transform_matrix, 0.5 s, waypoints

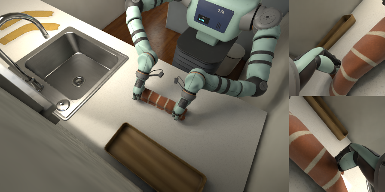R 645 -60 926, 10 1 -99, 98 17 11, 0, tips 12 29 105, 15 40 104, 3 39 106. L 611 138 927, 11 1 -99, -98 -17 -11, 0, tips 13 -31 105, 19 -40 105, 4 -41 106. Base. Camera 924 199 1606, -39 -31 -87, -62 78 0
right matrix: -0.170 0.980 0.105 0.645 0.985 0.170 0.013 -0.060 -0.005 0.106 -0.994 0.926; gripper: 0.000; thumb: 0.012 0.029 0.105; index: 0.015 0.040 0.104; middle: 0.003 0.039 0.106
left matrix: 0.166 -0.980 0.108 0.611 -0.986 -0.166 0.015 0.138 0.004 -0.108 -0.994 0.927; gripper: 0.000; thumb: 0.013 -0.031 0.105; index: 0.019 -0.040 0.105; middle: 0.004 -0.041 0.106
base: 0.000 0.000 0.000

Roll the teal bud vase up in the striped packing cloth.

right matrix: -0.170 0.980 0.105 0.673 0.985 0.170 0.012 -0.056 -0.006 0.106 -0.994 0.923; gripper: 0.067; thumb: 0.013 -0.007 0.103; index: 0.018 0.076 0.106; middle: 0.003 0.076 0.105
left matrix: 0.166 -0.980 0.106 0.635 -0.986 -0.165 0.017 0.142 0.001 -0.107 -0.994 0.924; gripper: 0.081; thumb: 0.013 0.020 0.100; index: 0.017 -0.086 0.105; middle: 0.003 -0.085 0.105
